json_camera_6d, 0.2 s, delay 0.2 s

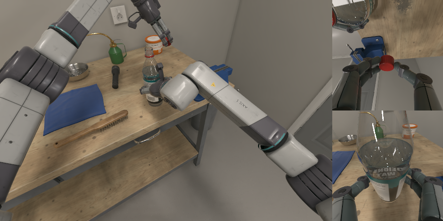R -49 -101 621, -36 -24 90, 90 -33 27, 64, tips 0 -41 145, 12 41 146, -12 41 147. L -3 -279 600, 49 48 73, -34 -66 67, 26, tips 0 21 145, 12 -22 146, -12 -23 146. Camera 1364, -5 -70 -71
{"right": {"position": [-0.049, -0.101, 0.621], "rotation": [-0.235, -0.911, -0.338, 0.904, -0.333, 0.268], "gripper": 0.064, "thumb": [0.000, -0.041, 0.145], "index": [0.012, 0.041, 0.146], "middle": [-0.012, 0.041, 0.147]}, "left": {"position": [-0.003, -0.279, 0.600], "rotation": [-0.804, 0.572, 0.161, -0.337, -0.663, 0.669], "gripper": 0.026, "thumb": [0.000, 0.021, 0.145], "index": [0.012, -0.022, 0.146], "middle": [-0.012, -0.023, 0.146]}}

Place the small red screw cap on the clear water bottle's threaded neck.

{"right": {"position": [-0.049, -0.101, 0.621], "rotation": [-0.237, -0.911, -0.338, 0.904, -0.334, 0.267], "gripper": 0.050, "thumb": [0.000, -0.020, 0.141], "index": [0.012, 0.024, 0.144], "middle": [-0.012, 0.024, 0.145]}, "left": {"position": [-0.041, -0.267, 0.513], "rotation": [-0.732, 0.680, 0.049, -0.510, -0.595, 0.621], "gripper": 0.012, "thumb": [0.000, 0.005, 0.138], "index": [0.012, -0.009, 0.142], "middle": [-0.012, -0.009, 0.141]}}
